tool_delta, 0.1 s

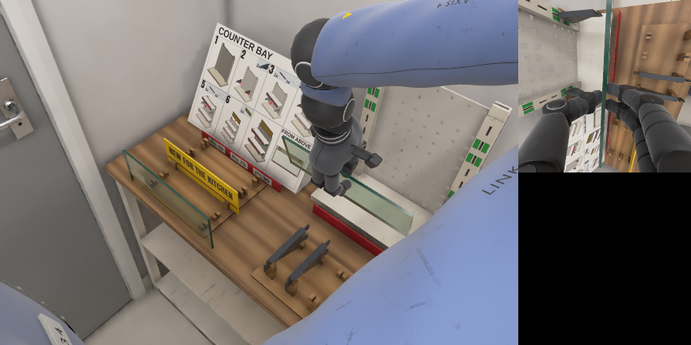R 166 682 594, 25 93 27, -63 37 -68, 0, tips 0 -13 176, 15 10 178, -15 10 178. Camera 934, 0 75 66, 100 0 0

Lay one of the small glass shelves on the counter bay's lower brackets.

R516478490519500500499t500521489i500485493m500485493
